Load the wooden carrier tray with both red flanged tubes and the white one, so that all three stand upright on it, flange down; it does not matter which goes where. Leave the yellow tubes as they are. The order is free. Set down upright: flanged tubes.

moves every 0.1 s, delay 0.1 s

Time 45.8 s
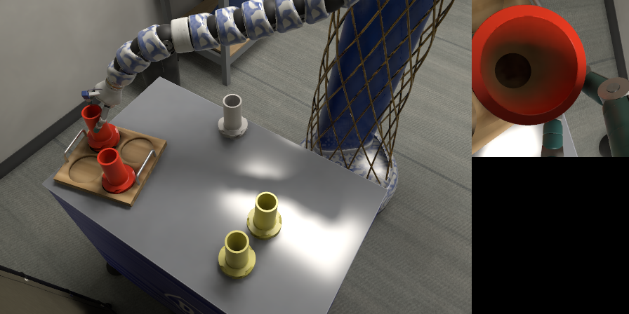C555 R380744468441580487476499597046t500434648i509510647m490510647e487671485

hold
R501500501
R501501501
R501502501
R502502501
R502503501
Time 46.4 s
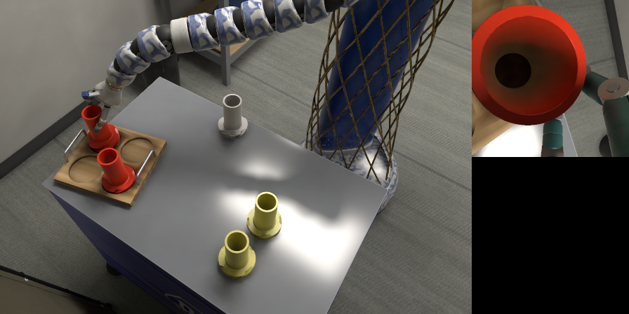C555 R380745468441580487476499597046t500434648i509510647m490510647e486670485

R502504501
R501506501
R501498501
Rt500504498
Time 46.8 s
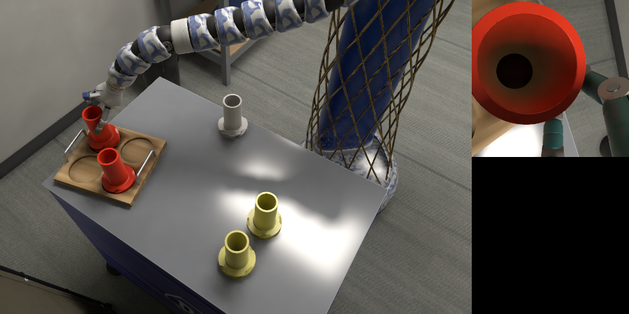C555 R380746468441580486476499597045t500433648i510509647m492509646e486671485

Rt500504496
Rt500505495
hold
Rt500510501i494493496
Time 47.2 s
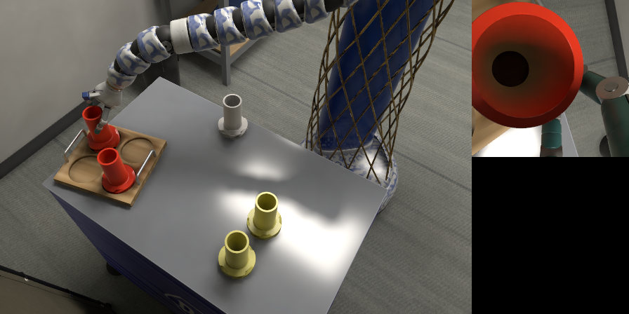C555 R380746468441580487476499597044t500431644i509506646m491506646e486671485

R501496501t500513506
R501493501
R501492501
R502494500
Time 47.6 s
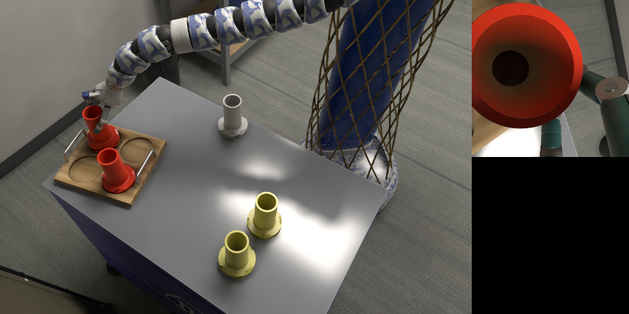C555 R380745468441580487476499597044t500431646i509507646m491507646e486670485

Rt500507500
Rt500509500
R501498501t500510500
Rt500513502
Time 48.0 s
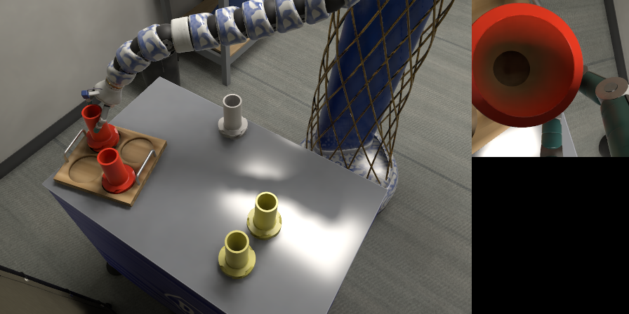C555 R380744468441580487476499597045t500431646i508507646m491507646e487670485

Rt500514503
Rt500516504
R501498502501500499500
R500498503502500497500
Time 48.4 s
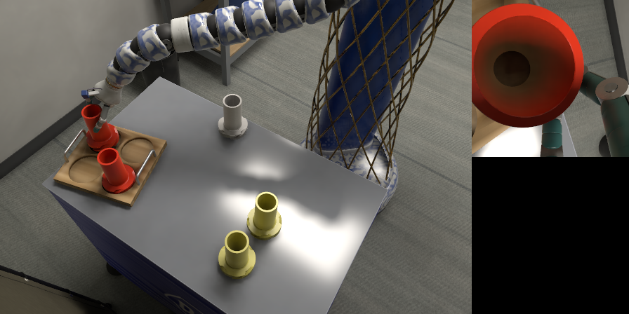C555 R380744468441580487476499597045t500433647i508508647m491508646e486670485

R500499503
R500501502
R501500500
R501499500
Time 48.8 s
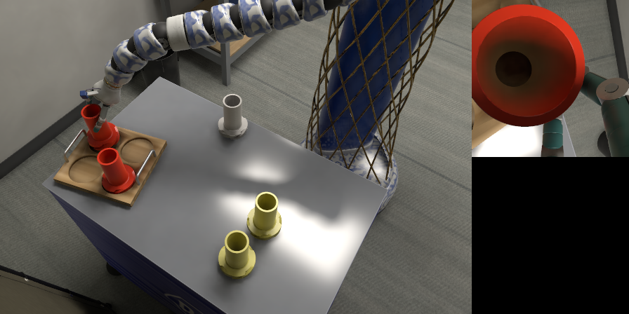C555 R380744469443582488476498597045t500433648i508509647m491509646e484667483

hold
hold
R502498500499500500500
R503498499498500500500
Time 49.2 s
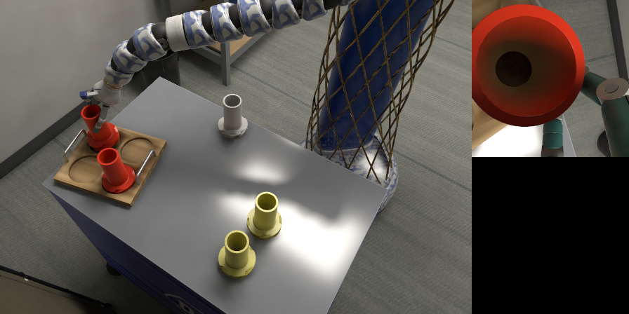C555 R380744469444582488476498597045t500433648i508509647m491509646e484666483

hold
hold
hold
hold
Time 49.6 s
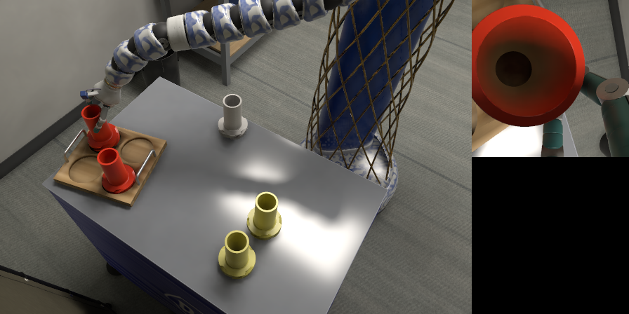C555 R380744468444582487476499597045t500433648i508509647m491509646e484667484

hold
R501499501
R501500500
R501501500
R502502500
R502502501
R502502501
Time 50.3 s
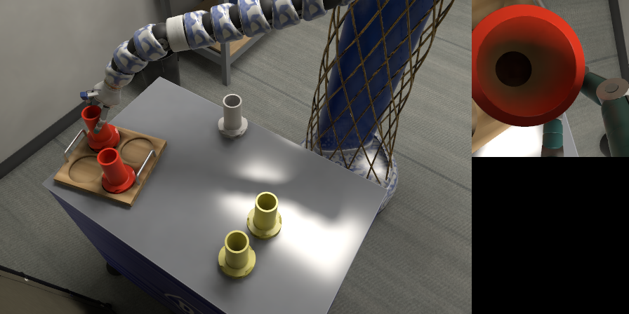C555 R380745468444582487476499597045t500433648i508509647m491509646e484667483

R501503501
R501504501
R502505501
R502505501
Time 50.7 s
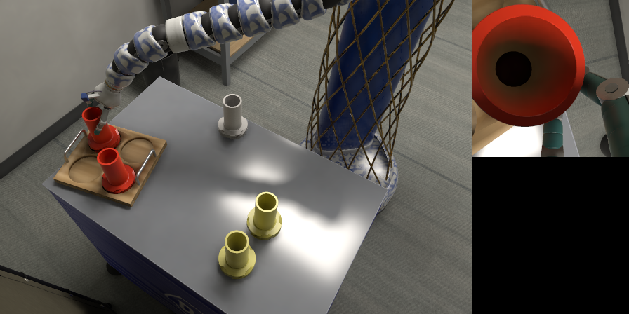C555 R380747468443581487476499597045t500433648i508509647m491509646e483667483

R502505501
hold
hold
hold
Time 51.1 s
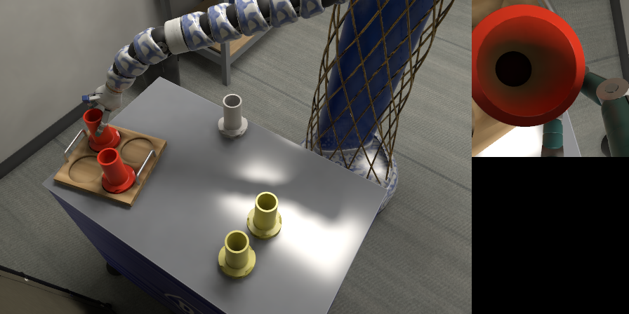C555 R380749468444582487476499597045t500433648i508509647m491509646e483667483

Rt500490499i509505499m490505500
Rt500495501m491505499
Rt500497502
R501500501t500496501i510505499m490505499
Rt500492499i513505501m487506501
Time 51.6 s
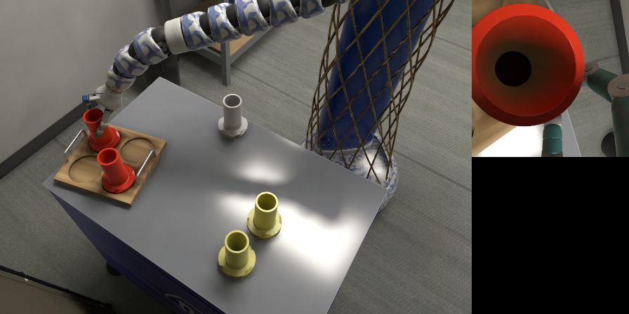C555 R380749468444582487476499597059t500428648i516513646m484513645e483667483

Rt500488496i514506501m486506501
Rt500488496i511505502
Rt500490496i506502501
hold
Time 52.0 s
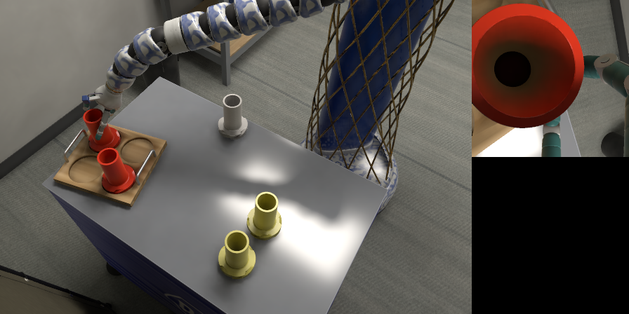C555 R380749468444582487476499597086t500416646i529519646m470519646e482667483

Rt500498499m499500500
hold
Ri501500500
hold
R502498500
R502494500e496493499
R502488501e496486499
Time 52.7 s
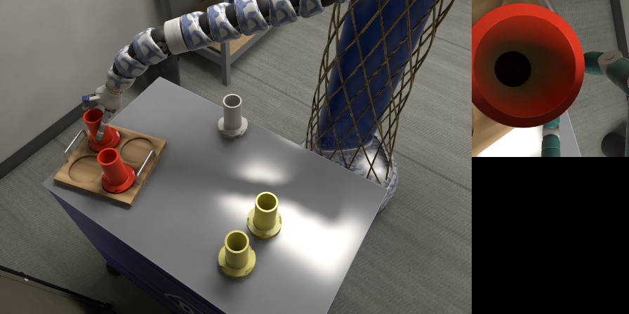C555 R380749468444582487476499597093t500410644i532519647m468519646e483667483

R502479501e497480500
R502472501e497474500
R502468501e497470500
R501467501e496468499
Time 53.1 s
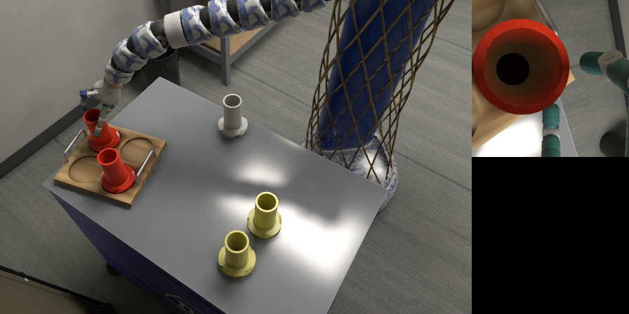C555 R380742468444581487476499597093t500410644i532519647m468519646e483662483

R501472501e495470499
R501475501e495472499
R502477501e495473499
R502474501e496471499
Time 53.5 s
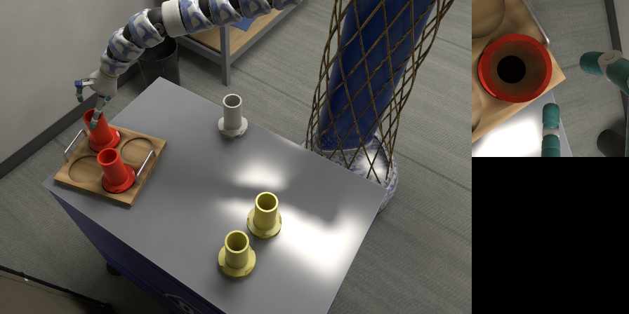C555 R380731468444582487476499597093t500410644i532519647m468519646e483651483

R502473501e495470499
R502474501e494469499
R501480501e492470499
R501488501e493478499
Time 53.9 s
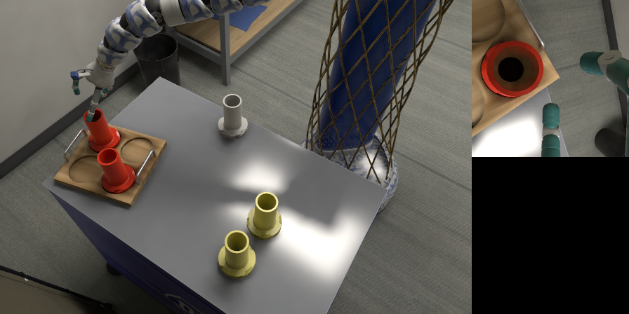C555 R380724468444581487476499597093t500410644i532519647m468519646e483644483

R501494501e493487499
Re496497500
hold
hold
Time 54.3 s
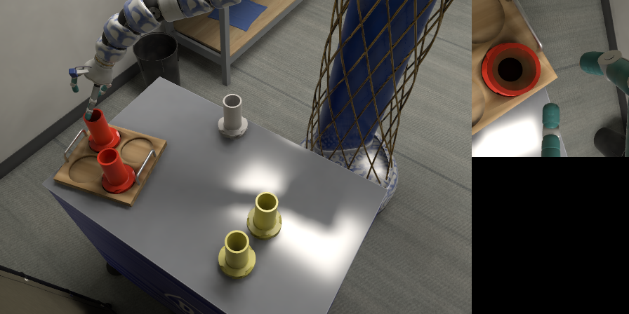C555 R380722468444582487476499597093t500410644i532519647m468519646e482639483

hold
hold
Re497502502
Re499507505
Re500510507
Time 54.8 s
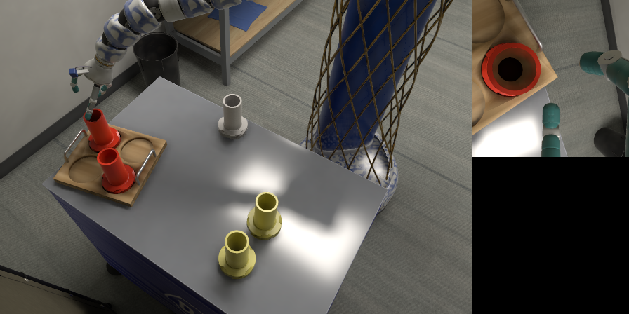C555 R380722468444582487476499597093t500410644i532519647m468519646e483641484

Re500510508
hold
Re499507506
hold
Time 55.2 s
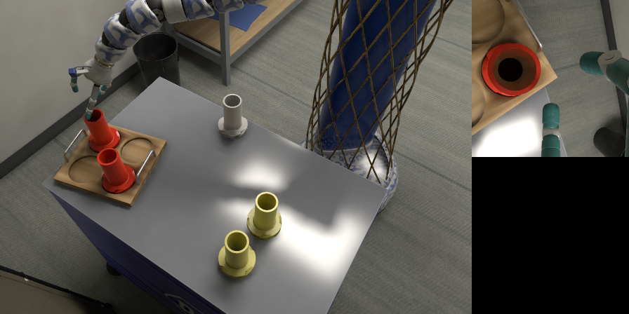C555 R380721468444582487476499597093t500410644i532519647m468519646e484645486

R502500501e498506505
Re497504505
hold
Re497501503
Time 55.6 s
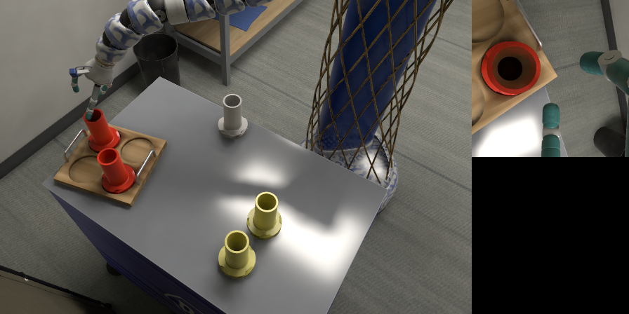C555 R380722468444582487476499597093t500410644i532519647m468519646e485649489

hold
Re497502504
R504498501
R513498503
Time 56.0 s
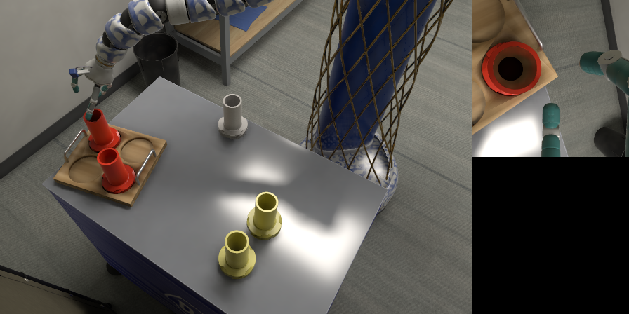C555 R380722468444582487476499597093t500410644i532519647m468519646e485650489

R523498503
R531500505
R535498505
R540501506500499500500
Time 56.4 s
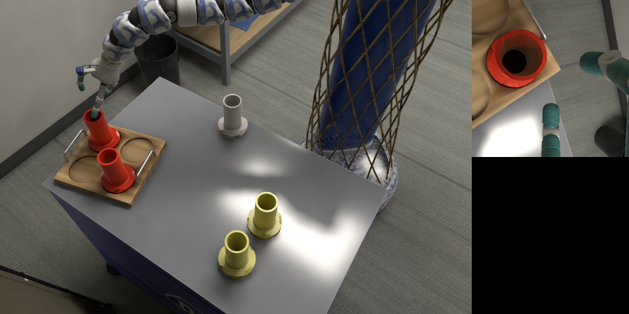C555 R386721469443581487476499597093t500410644i532519647m468519646e492657492

R542499506
R547501508500499500500
R549500508e542527512
R554501508500499500500e546527512
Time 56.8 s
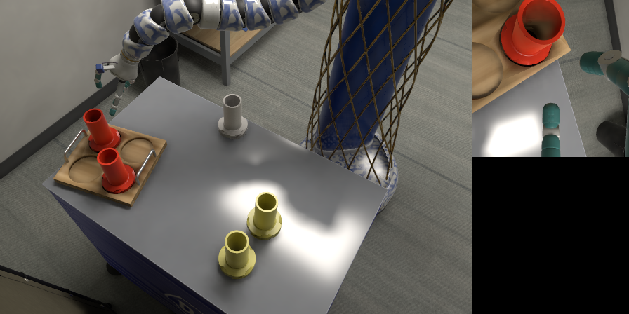C555 R400721472443581487476499597093t500410644i532519647m468519646e506667498

R557500508e549525512
R561499509499498500500e551523514
R563500510e552521515
R565501510500498499500
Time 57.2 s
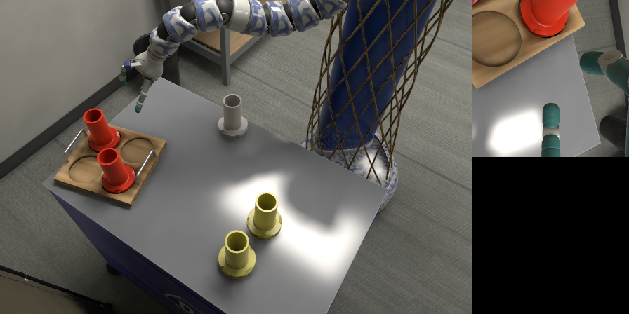C555 R422720475443581485474499597093t500410644i532519647m468519646e529679504

R566501509500498499500
R567501509
R567501509500498499500
R568502509500498499500
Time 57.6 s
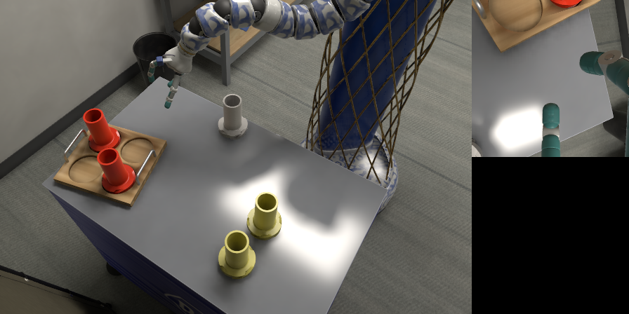C555 R446720479443581484473499596093t500410644i532519647m468519646e549684510

R567502509e559510516
R567503510500498500500
R568505511500498499500
R566506511
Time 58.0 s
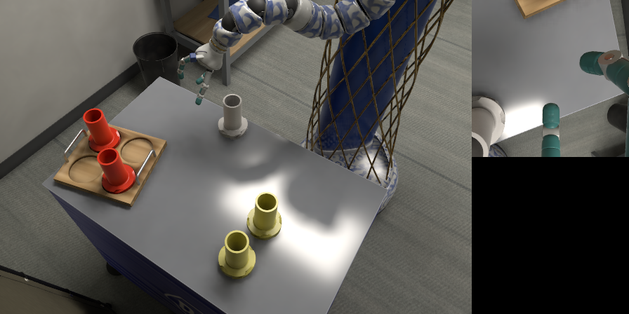C555 R469720483443580483471499596093t500410644i532519647m468519646e571688515

R564508511500498499500e561504514
R557511510e556503514
R545514508e545503512
R530513505
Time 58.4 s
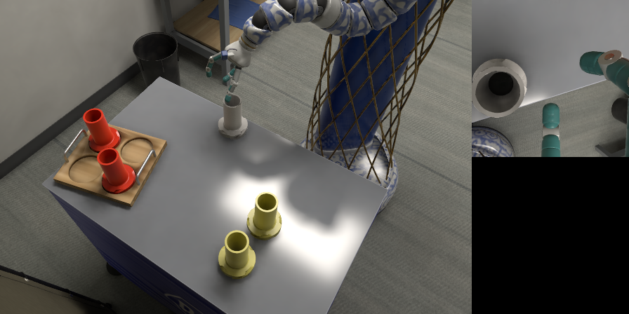C555 R488722487444581482469500595093t500410644i532519647m468519646e587689519

R515507502
hold
hold
hold
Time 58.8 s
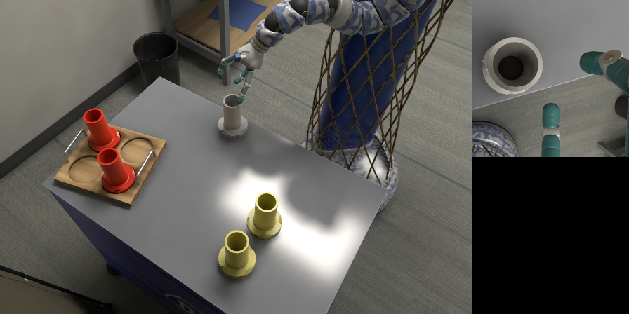C555 R495726488444581482469500595093t500410644i532519647m468519646e595689521

hold
hold
hold
R501500499
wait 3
R500510500
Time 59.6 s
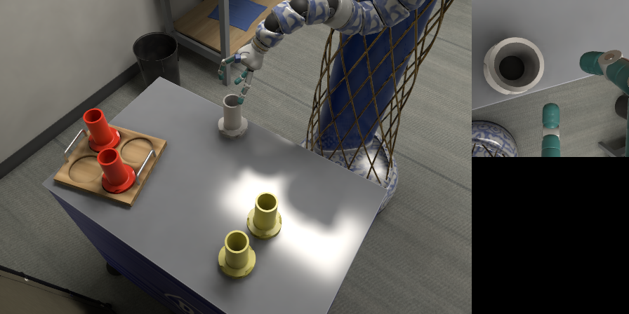C555 R495726488444581482469500595093t500410644i532519647m468519646e595689521

R499521500
R499534500
R499541500
R499544500e504513505
